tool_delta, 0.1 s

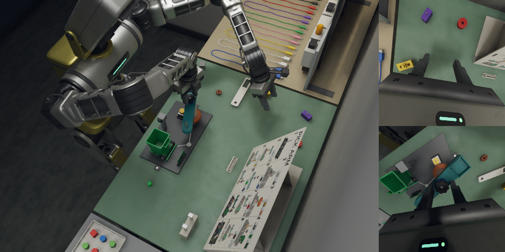R -72 1062 784, 0 100 0, 66 0 75, 41. L 222 1108 786, 33 93 -18, -48 0 -88, 59. Base. Camera 1231, -6 85 53, 100 7 0

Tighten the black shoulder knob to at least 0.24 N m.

R500500500500500444500 L500500500
